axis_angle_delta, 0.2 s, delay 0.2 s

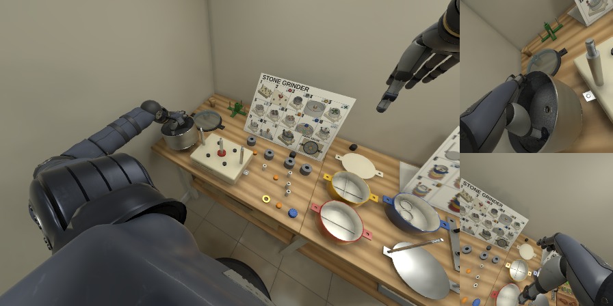R 551 4 482, 0 0 -100, 100 0 0, 96, tips 15 -12 123, 21 106 124, 4 106 125, -13 107 122, -28 104 102. L 406 621 89, -5 6 -100, -94 -35 2, 96, tips 19 7 122, 20 -131 106, 4 -132 107, -11 -132 104, -31 -125 83. Base. Head 40 52. Camera 109 51 675, 48 40 -78, 64 -77 0

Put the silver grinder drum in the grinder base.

right position: -0.1 -0.2 0.0; rotation: 0.85 -0.52 0.04 0.1
left position: -0.3 -0.6 1.8; rotation: 0.86 0.51 -0.01 4.9; thumb: -0.2 3.4 -2.0; index: 0.1 -0.1 0.1; middle: 0.0 -0.1 -0.1; ring: -0.2 -0.1 -0.1; little: 0.0 0.0 0.0
head: -0.1 0.0
